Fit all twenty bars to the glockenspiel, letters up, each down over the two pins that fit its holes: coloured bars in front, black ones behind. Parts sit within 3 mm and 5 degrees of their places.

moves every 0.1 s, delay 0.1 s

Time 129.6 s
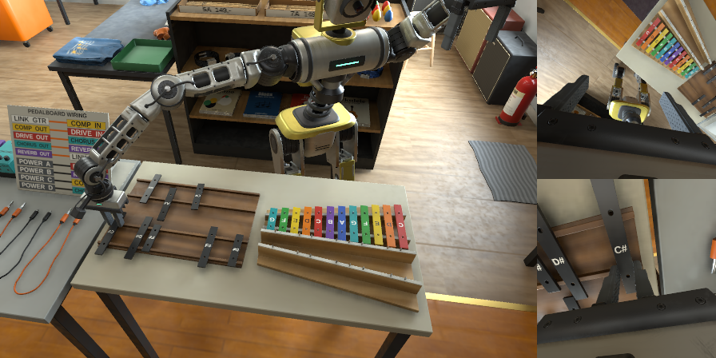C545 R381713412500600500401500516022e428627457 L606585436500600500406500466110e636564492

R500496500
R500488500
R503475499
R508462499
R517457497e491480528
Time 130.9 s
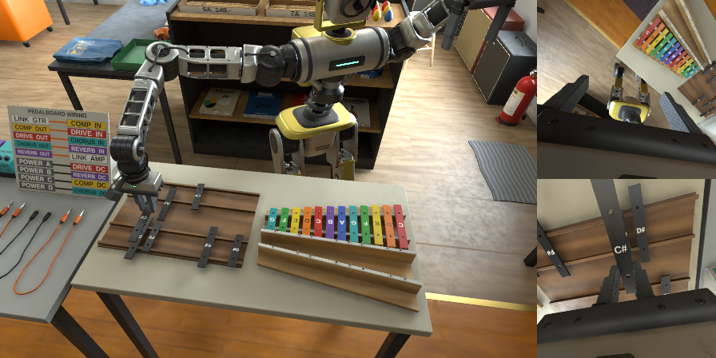C545 R415690406499600500401500516022e424614474 L606585436500600500406500466110e636564492

R556501491
R556501490
R554500490
R554500490
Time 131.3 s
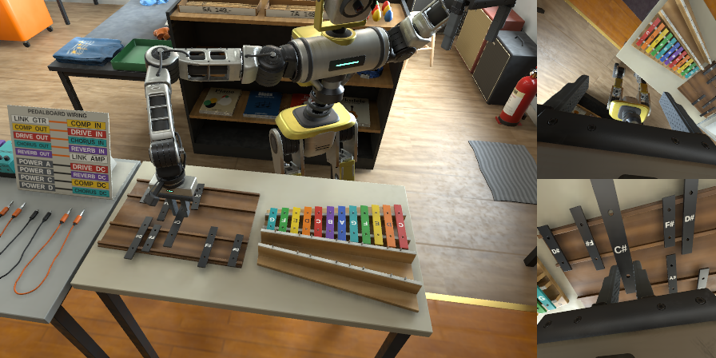C545 R439690402500600500401500516022e424615470 L606585436500600500406500466110e636564492

R555499490500499500500
R556499490
R556500490
R556501490
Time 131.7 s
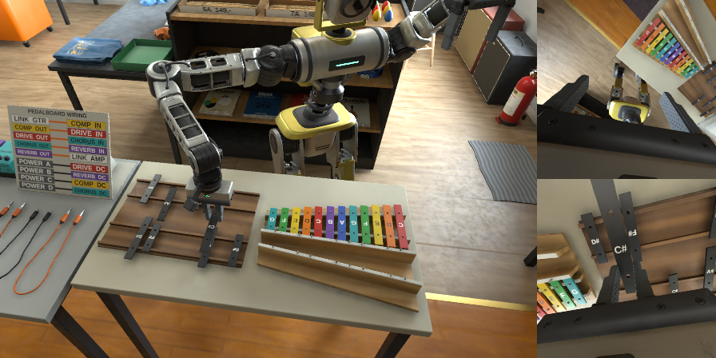C545 R462690398499600500401499515022e427621459 L606585436500600500406500466110e636564492

R555500490
R555499489e522517464
R555499490e526513463
R555499490e530515464
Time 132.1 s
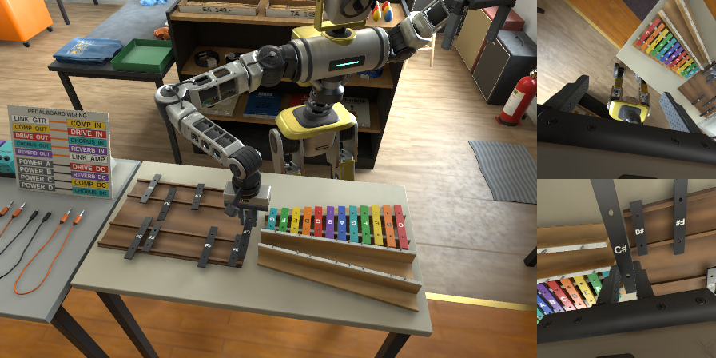C545 R486690394500600500401500515022e435630444 L606585436500600500406500466110e636564492

R554500491500499499500e533515466
R554500491e536513468
R554499491e540512469
R555499490499500500500e543510471
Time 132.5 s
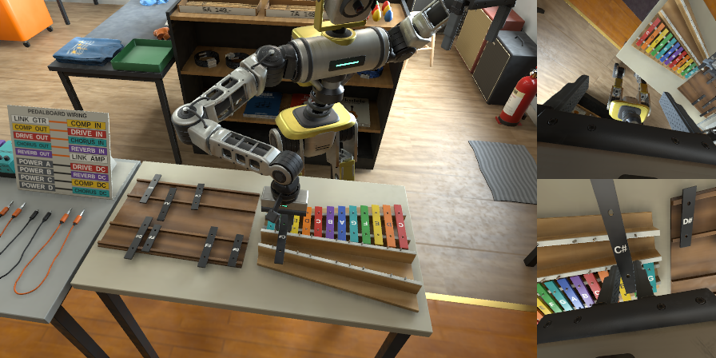C545 R509690390500600500401500514022e449636430 L606585436500600500406500466110e636564492

R555500490e546507473
R555500490
R554501491
R554501491
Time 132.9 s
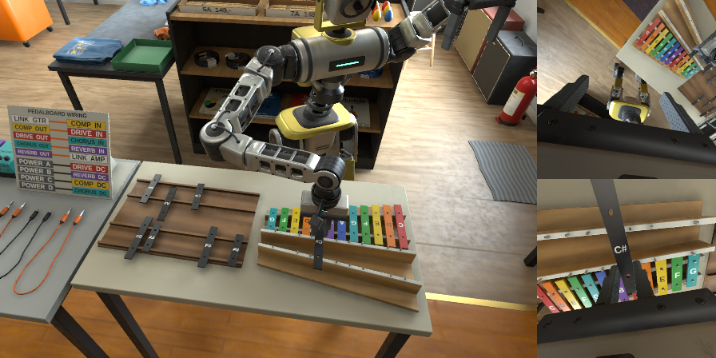C545 R533690386500600500401500514022e469639418 L606585436500600500406500466110e636564492

R555501491
R556500490
R555499490
R553500490499499499500
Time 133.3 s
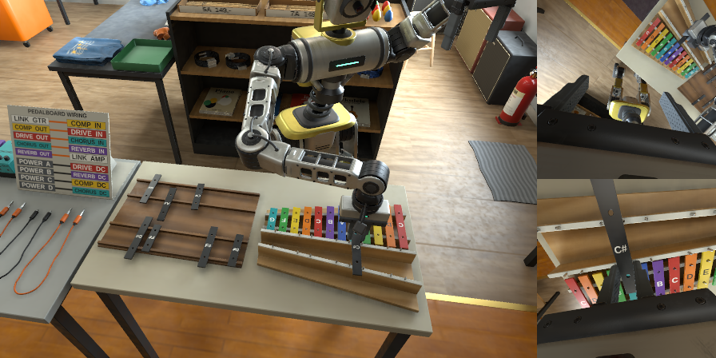C545 R556691382500600500401500514022e491640413 L606585436500600500406500466110e636564492

R550502490
R544506492
R536511493
R524514495
